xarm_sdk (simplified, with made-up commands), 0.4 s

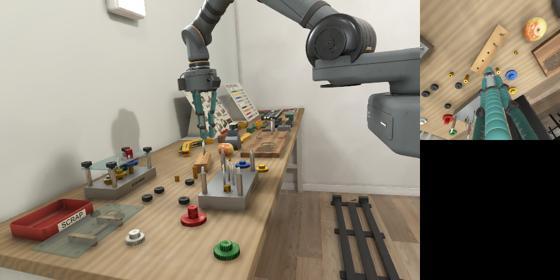R 589 -169 914, -1 0 -100, 3 -100 0, 19. Base. Camera 268 638 1062, 35 -92 -19, -94 -34 -8
arm.set_servo_cartesian([589.2, -169.5, 913.5, -179.7, 0.6, 1.9])
arm.set_gripper_position(126)
base.move(0.0, 0.0, 0.0)

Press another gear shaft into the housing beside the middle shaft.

arm.set_servo_cartesian([623.5, -219.9, 901.0, -180.0, -0.1, 1.9])
